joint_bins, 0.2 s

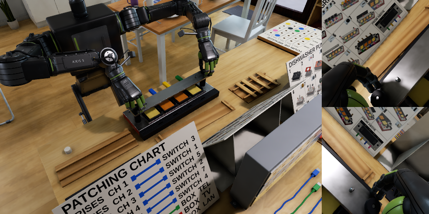R joints 109 20 -103 113 66 -72 85, 451 21 123, 0 -1 -100, 97 25 0, 40, tips 15 19 124, 24 74 125, 6 74 125, -10 40 65, -21 39 59. L joints 122 92 -114 115 85 -61 13, 425 403 121, -1 0 -100, -98 22 1, 40, tips 15 -19 124, 24 -74 125, 6 -75 125, -10 -41 65, -22 -40 58. Torso joints 404. Base. Camera 1068 -205 767, -61 34 -71, 53 85 -5

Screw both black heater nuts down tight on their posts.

124 147 129 126 144 173 45 106 128 128 128 128 128 128 128 128 128 128 128 128 128 128 128 124 121 130 147 79 103 228 107 128 128 128 128 128 128 128 128 128 128 128 129 129 128 129 128 128 128 128
